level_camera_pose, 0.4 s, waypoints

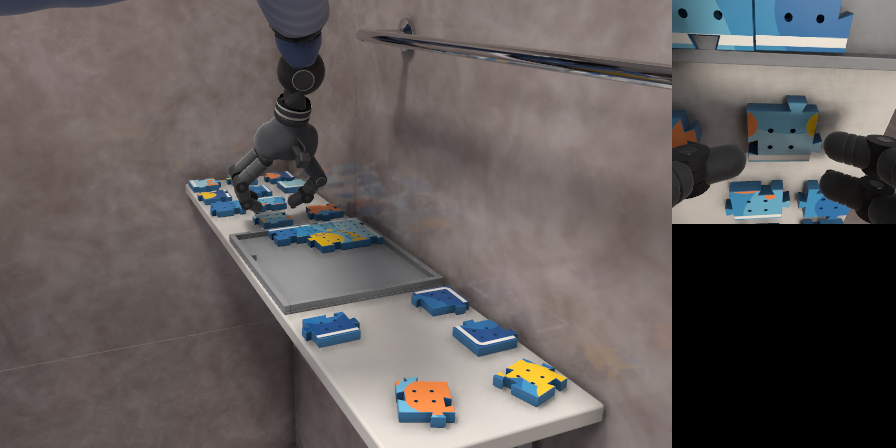R -114 365 1161, -22 93 28, -91 -10 -39, 52, tips 0 -38 163, 15 37 163, -15 37 164. Base. Camera 403, 0 33 94, 100 0 0
R472591540478593528409490461052t500500500i500500500m500500500 B500500500

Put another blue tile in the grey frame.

R472597540478593528408490461053t500500499
